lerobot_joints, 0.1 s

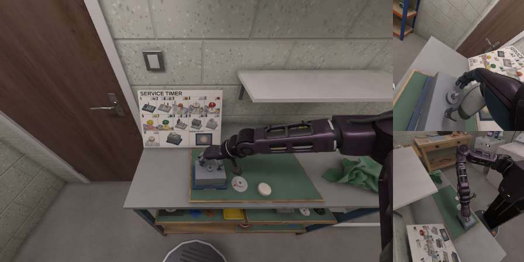R joints 105 28 -125 115 89 -23 3, 413 29 109, 0 0 -100, 16 99 0, 53, tips 13 6 104, 20 72 106, 5 72 105, -8 34 54, -18 33 47. Torso joints 708. Base. Camera 131 18 573, 69 17 -70, 23 -97 0
{"j1.pos": 105.3, "j2.pos": 28.2, "j3.pos": -124.9, "j4.pos": 114.8, "j5.pos": 88.9, "j6.pos": -22.5, "j7.pos": 3.3, "grip.pos": 66, "thumb_x.pos": 12.7, "thumb_y.pos": 6.2, "thumb_z.pos": 104.4, "index_x.pos": 20.4, "index_y.pos": 71.9, "index_z.pos": 105.5, "middle_x.pos": 5.4, "middle_y.pos": 71.8, "middle_z.pos": 105.2, "ring_x.pos": -8.4, "ring_y.pos": 34.2, "ring_z.pos": 53.8, "little_x.pos": -17.8, "little_y.pos": 32.8, "little_z.pos": 47.3, "t1.pos": 708.0, "forward.pos": 0.0, "left.pos": 0.0, "turn_left.pos": 0.0}

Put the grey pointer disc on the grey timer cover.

{"j1.pos": 109.1, "j2.pos": 31.2, "j3.pos": -122.5, "j4.pos": 117.1, "j5.pos": 94.5, "j6.pos": -25.9, "j7.pos": 0.9, "grip.pos": 65, "thumb_x.pos": 12.7, "thumb_y.pos": 6.3, "thumb_z.pos": 104.4, "index_x.pos": 20.3, "index_y.pos": 71.8, "index_z.pos": 105.6, "middle_x.pos": 5.5, "middle_y.pos": 71.9, "middle_z.pos": 105.2, "ring_x.pos": -8.5, "ring_y.pos": 34.2, "ring_z.pos": 54.6, "little_x.pos": -17.8, "little_y.pos": 32.8, "little_z.pos": 48.3, "t1.pos": 708.0, "forward.pos": 0.0, "left.pos": 0.0, "turn_left.pos": 0.0}
